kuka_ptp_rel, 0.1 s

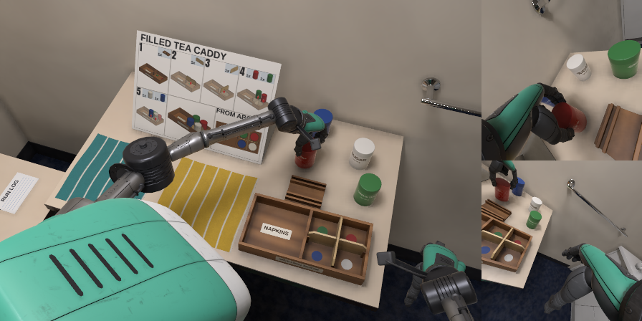R joints 15 130 -19 131 87 -28 47, 429 -343 196, 0 0 -100, 100 0 0, 96, tips 15 -12 123, 21 106 124, 4 106 125, -13 107 122, -28 104 102. L joints 81 10 -73 50 58 -55 19, 697 16 85, 0 1 -100, -93 38 0, 51, tips 15 -10 124, 24 -76 125, 6 -77 125, -10 -41 57, -21 -41 52. Torso joints 246. Base. Camera -27 -194 1072, 49 29 -82, 51 -86 0

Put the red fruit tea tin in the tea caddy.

L: PTP_REL {A1 0.05, A2 0.11, A3 0.04, A4 0.21, A5 -0.01, A6 -0.13, A7 0.07}
L: GRIP(36.5)
